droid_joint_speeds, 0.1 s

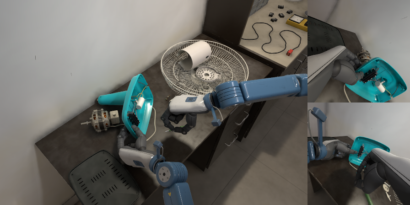R joints 38 44 -58 122 28 -61 53, 647 -68 828, 8 24 -97, 94 32 15, 0, tips 24 55 155, 26 75 157, 9 61 102, -14 57 90, -30 56 82. L joints 6 11 -30 106 -30 -46 143, 776 45 816, 76 -62 -18, -55 -77 32, 4, tips 23 -56 174, 33 -81 177, 9 -81 177, -14 -61 80, -31 -59 72. Torso joints 364. Camera 324 402 1636, 45 -48 -75, -72 -69 2

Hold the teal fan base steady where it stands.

[-0.09, -0.21, 0.16, 0.05, -0.43, -0.40, 0.65, 1.00, 0.000, 0.000, 0.000, 0.000, 0.000, 0.000, 0.000, 0.000, 0.000, 0.000, 0.000, 0.000, 0.000, 0.000, 0.000, -0.01, 0.00, 0.00, -0.01, -0.01, 0.02, 0.01, 1.00, 0.000, 0.000, 0.000, 0.000, 0.000, 0.000, 0.000, 0.000, 0.000, 0.000, 0.000, 0.000, 0.000, 0.000, 0.000, 0.008]
